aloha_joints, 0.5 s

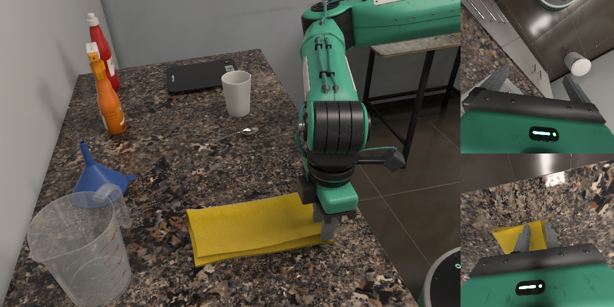R joints 59 69 -62 100 79 -94 74, 542 -467 24, -4 -3 -100, 71 70 -5, 29. L joints 95 -1 -69 76 90 -111 78, 565 -109 271, 0 0 -100, 0 100 0, 110. Torso joints 655. Camera 977 -306 532, -62 -50 -61, -57 81 -8
[1.658, -0.013, -1.208, 1.330, 1.570, -1.943, 1.358, 1.00, 1.036, 1.207, -1.082, 1.752, 1.375, -1.638, 1.291, 0.26, 0.655]

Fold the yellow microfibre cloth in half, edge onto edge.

[1.658, -0.013, -1.208, 1.330, 1.569, -1.942, 1.358, 1.00, 1.016, 1.241, -1.079, 1.772, 1.378, -1.613, 1.281, 0.06, 0.655]
